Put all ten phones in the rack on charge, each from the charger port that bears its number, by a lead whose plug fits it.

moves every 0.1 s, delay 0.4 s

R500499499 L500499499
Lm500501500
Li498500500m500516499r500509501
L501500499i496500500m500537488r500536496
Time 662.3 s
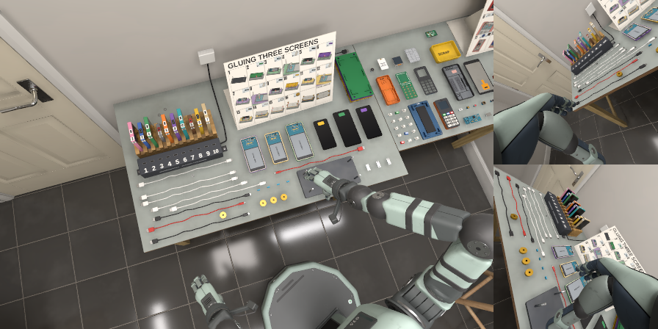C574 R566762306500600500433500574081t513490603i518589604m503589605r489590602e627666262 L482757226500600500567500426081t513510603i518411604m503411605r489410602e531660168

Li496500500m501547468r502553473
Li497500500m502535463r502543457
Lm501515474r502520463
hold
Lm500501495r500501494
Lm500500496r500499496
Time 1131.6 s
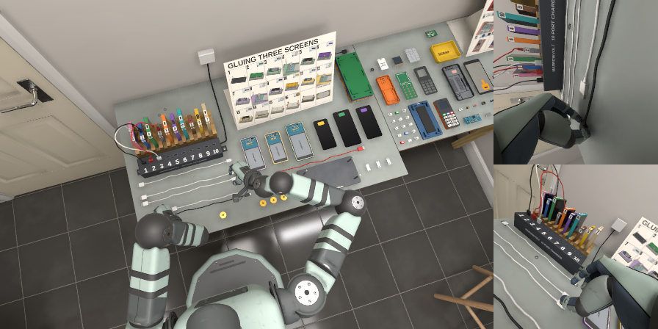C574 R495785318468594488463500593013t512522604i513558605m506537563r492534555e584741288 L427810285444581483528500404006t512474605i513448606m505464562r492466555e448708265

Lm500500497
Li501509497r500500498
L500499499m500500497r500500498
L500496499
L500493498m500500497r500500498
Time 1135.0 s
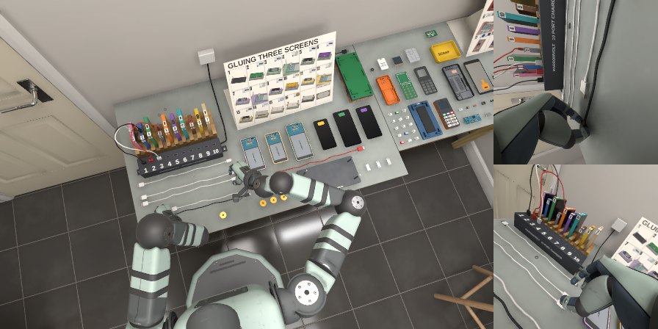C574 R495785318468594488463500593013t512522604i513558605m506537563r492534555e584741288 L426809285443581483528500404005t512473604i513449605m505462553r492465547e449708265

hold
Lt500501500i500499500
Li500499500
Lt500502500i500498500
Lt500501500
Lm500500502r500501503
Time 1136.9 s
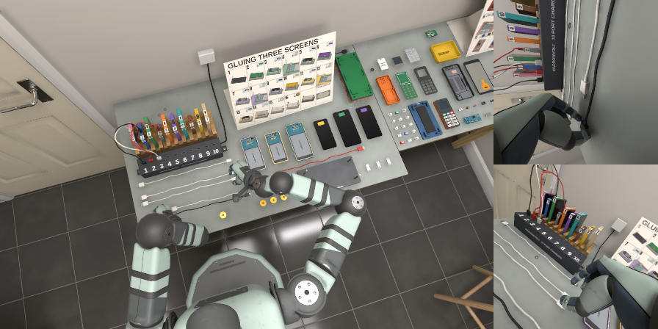C574 R495785318468594488463500593013t512522604i513558605m506537563r492534555e584741288 L426809285443581483528500404009t512476604i513445606m505464562r492466555e449708265

Li499499500
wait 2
L499500498501500500500
L499501498502500500500
L500501497503500501500t501501500
L500500497504500501500
hold
L499501498
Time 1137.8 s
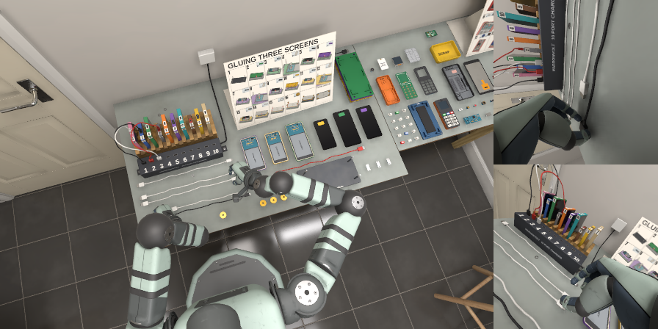C574 R495785318468594488463500593013t512522604i513558605m506537563r492534555e584741288 L426810285443581484529501404009t512476604i512445605m505464562r492466555e449709265

Lt502502501
hold
L499500499t503503501
hold
Lt503504501
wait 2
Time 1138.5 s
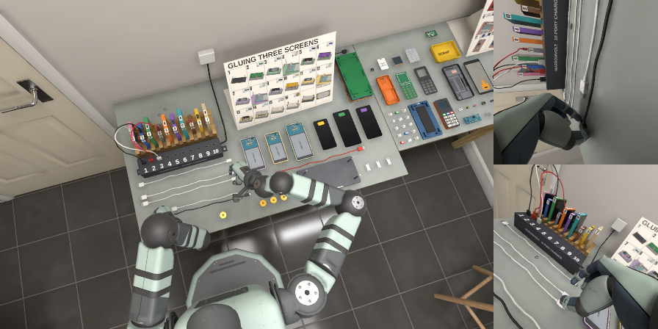C574 R495785318468594488463500593013t512522604i513558605m506537563r492534555e584741288 L427810285442581487528505404008t512475604i512445606m505464562r492466555e451710266

Lt501498500i501504500
Lt501496500i501506500
Li501506500
Lt501497500i500503500
Lt501492498i501508497m500500499
Lt502485495i502516494m500500498r500500498
L499500499t503478491i504521490m500500497
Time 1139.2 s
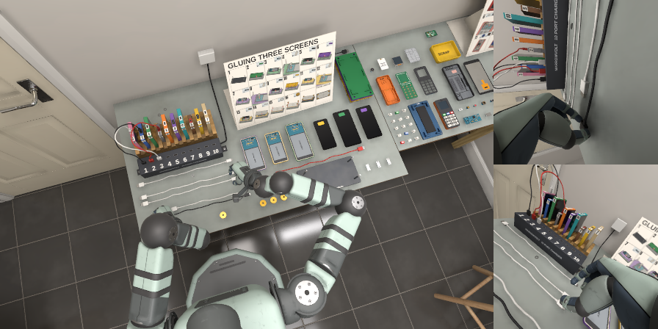C574 R495785318468594488463500593013t512522604i513558605m506537563r492534555e584741288 L427809285442581487528505404006t512474605i513448606m505464562r492466555e451709266

Li504520491m500500497r500500498
Lt503482493i503518493m500500497r500500498
Lt503488496i502511496m500500497r500500498
L500501499t503490497i502509497r500500498
Lm500500497r500500498
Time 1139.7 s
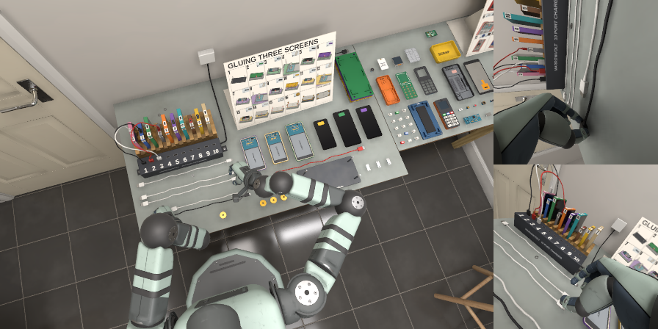C574 R495785319468594488463500593013t512522604i513558605m506537563r492534555e584741288 L426810285442581487529505404003t511473604i513450605m505464559r492466553e451710266

Lt503489497i502511496r500500498
Lt503487496i502514495m500500498r500500498
Lt503485495i502515494m500499498r500499498
Lt503482494i502517493
Lt504480493i503519492
Lt504478492i504520491r499499499
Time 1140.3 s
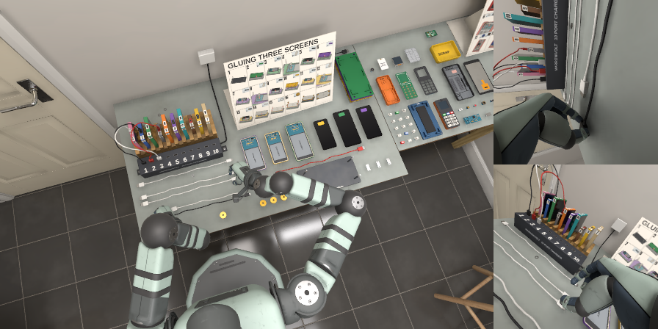C574 R495784318468594488463500593013t512522604i513558605m506537563r492534555e584741288 L426810285442581487528505404004t512473604i514450605m506463555r492466550e451710266

Lt504479492m500500499
Li501521491
hold
L500498499
L501497499
L501495500
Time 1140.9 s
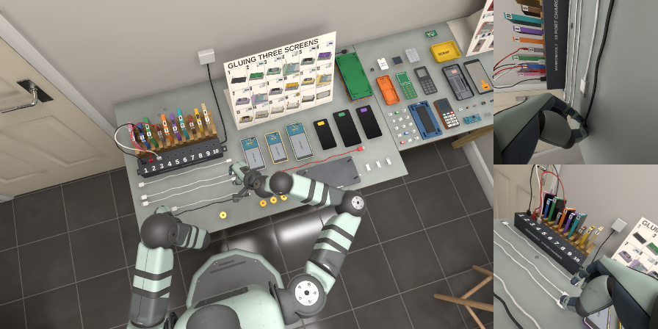C574 R495784318468594488463500593013t512522604i513558605m506537563r492534555e584741288 L427810285442581487529505404004t511472604i513450605m506462553r491464547e451710266

L500492499t505485495i499515494
L500491498t505491498i498510497r500499499
L500490498
L500492499t503490497i502510497
Lt501489497
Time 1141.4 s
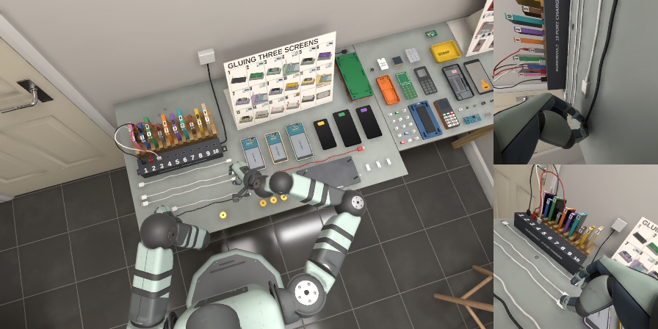C574 R495785319468594487463500593013t512522604i513558605m506537563r492534555e584741288 L427808285442581487528505404003t511472604i516450606m506462552r491464547e451708265

hold
hold
L501495499500500499500
L502489499500500498500
L504483500500500496500t499490497
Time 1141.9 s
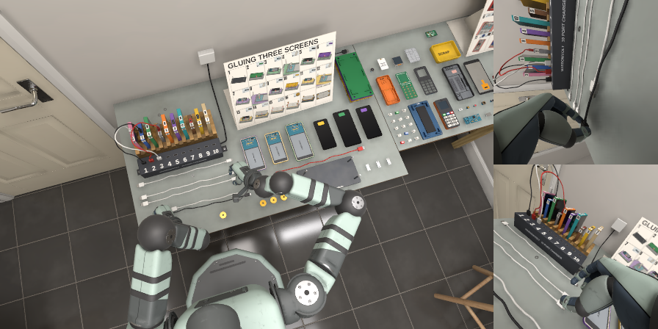C574 R495784318468594488463500593013t512522604i513558605m506537563r492534555e584741288 L427805285442581487528505404004t515473605i513449606m506462552r491463546e451705264

L506479501500500495500
L508474501500500494500
L509471501500500493500
L510469501500500493500
L510469502500500493500
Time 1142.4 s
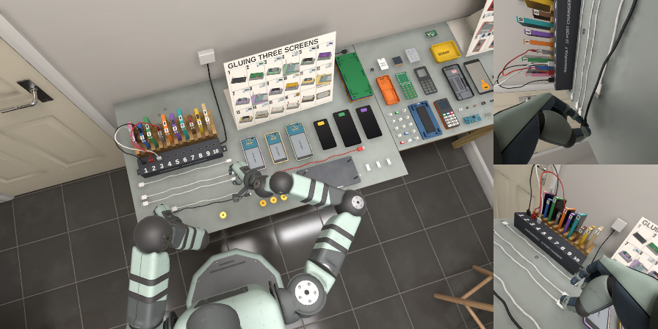C574 R495785319468594488463500593013t512522604i513558605m506537563r492534555e584741288 L428801285445582487529504404004t514473605i514449606m506462552r491463546e449700262

R499500498 L510470502500500493500
R499501497500501501500 L510470503501500494500e483479481
R498502495 L511471503502500494500
R497502494500501501500 L511472502502500494500
R495503493499501501500 L511472502502500494500
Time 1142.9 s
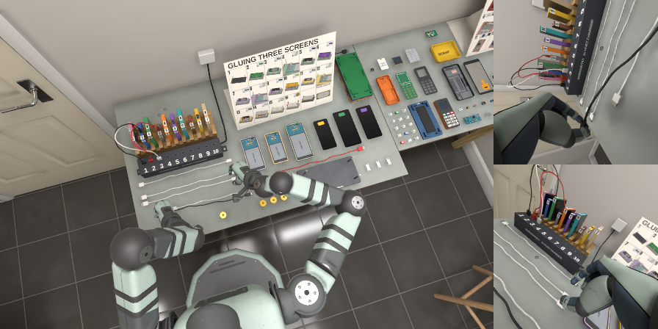C574 R495785318468594488463500593013t512522604i513558605m506537563r492534555e584741288 L434785287456589487529500404004t513473605i514449606m506462552r491463546e440682251

R494504492 L511472502502500494500
R494505492500501501500 L512472503502499494500
R494505492500501501500 L512472503501500494500
R494505492500502501500 L512471503501500494500
R493504491500502501500 L512471503502500494500
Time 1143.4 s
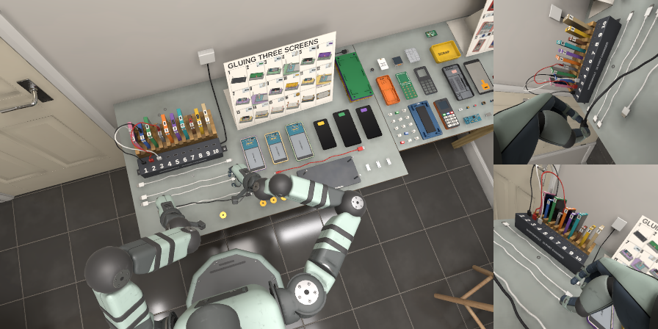C574 R494786317466593487464500593013t512522604i513558605m506537563r492534555e584742288 L440772288464593490529500404004t513473605i514449606m506462552r491463546e435675243

R492505490500501502500 L511471503502500495500
R491505490499501502500 L511470503502500495500
R489506489499502502500 L511471502502500495500
R487505488500502502500 L511471501501500495500e494496489
R486506488500502501500 L510473501501500495500
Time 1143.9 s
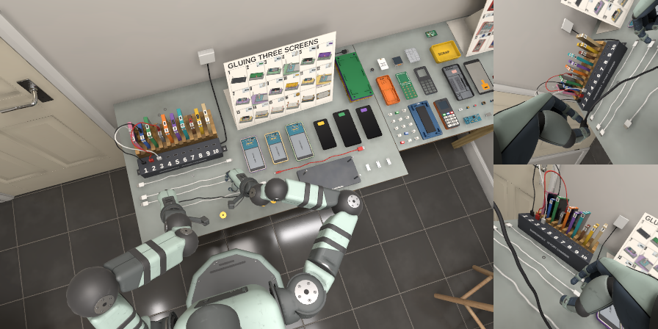C574 R491789313464593488467499594013t512522604i513558605m506537563r492534555e582744289 L447756291475597493529500404004t513473605i514449606m506462552r491463546e431667231

R487506489500502501500 L509476501501500495500
R489504491 L507482501501500496500
R492503493500501501500 L505486500
R496501496 L503493499501500499500
L501497499
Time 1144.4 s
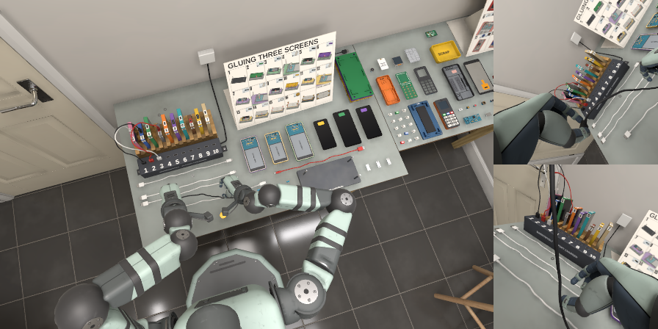C574 R485792307461591488470500595013t512522604i513558605m506537563r492534555e576747291 L453742293484599495529500404004t513473605i514449606m506462552r491463546e429664225

hold
hold
hold
hold
hold
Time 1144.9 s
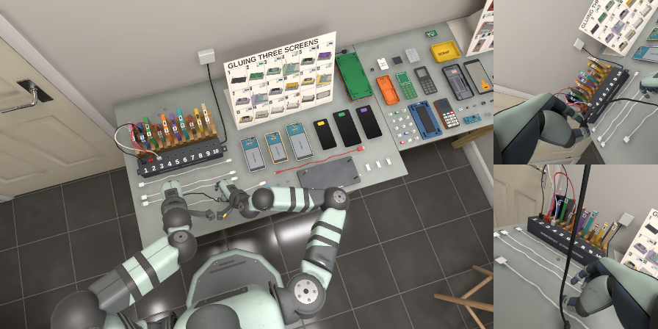C574 R482793305460591489471499596013t512522604i513558605m506537563r492534555e574748292 L455737293487599496529500404004t513473605i514449606m506462552r491463546e429664223

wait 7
R503499500500499499500
R507500501501499497500e503501498
R510500503502499495500 L500499499
R512501503502498494500
R513502503503497493500 Lt499491497i501511496
R513503502503497493500
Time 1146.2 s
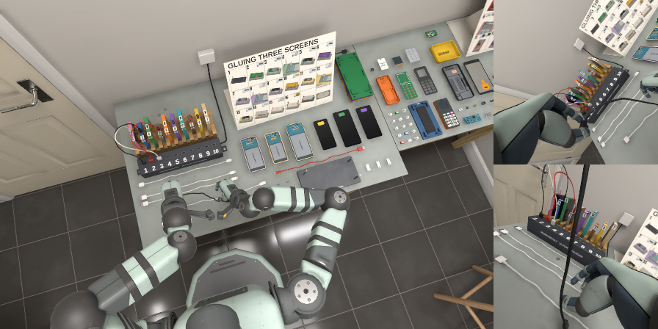C574 R483794306461592489470499595013t512522604i513558605m506537563r492534555e575748291 L455737293487599496529500404004t513473605i514449606m506462552r491463546e429664223

R512503501504497492500
R510503500504497491500e496487505 Lt502489497
R508504496504497491500e493483507
R508505493504497491500e492483507
R508507491504497491500e489485507
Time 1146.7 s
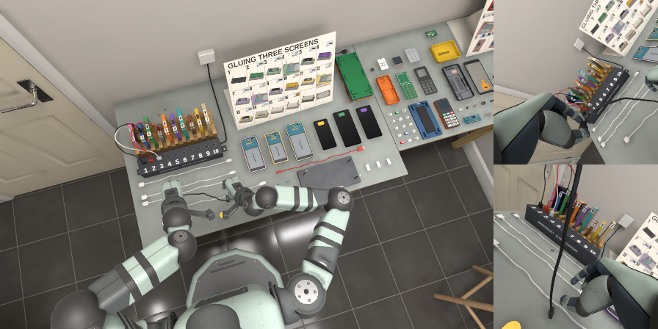C574 R490795308472595491466499594013t512522604i513558605m506537563r492534555e577746291 L455737293487599496529500404005t511474604i513450606m506462552r491463546e429663224

R507508490504496490500
R503509491503496490500e480489509
R499509493503497491500
R494510494503498492500e470489510
R490510493503498493500e465488509
